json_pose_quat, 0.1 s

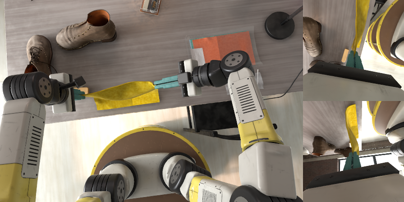R 434 -85 258, 6 79 -61, -100 0 -9, 3. L 432 193 249, 8 -9 -99, -100 2 -8, 3. Camera 302 -43 942, 11 -1 -99, -13 -99 0
{"right": {"position": [0.434, -0.085, 0.258], "rotation": [0.340, -0.647, 0.622, 0.281], "gripper": 0.003}, "left": {"position": [0.432, 0.193, 0.249], "rotation": [0.001, 0.699, -0.713, 0.060], "gripper": 0.003}}

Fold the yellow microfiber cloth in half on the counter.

{"right": {"position": [0.466, -0.085, 0.225], "rotation": [0.355, -0.653, 0.615, 0.263], "gripper": 0.005}, "left": {"position": [0.463, 0.193, 0.218], "rotation": [-0.018, 0.700, -0.709, 0.082], "gripper": 0.000}}
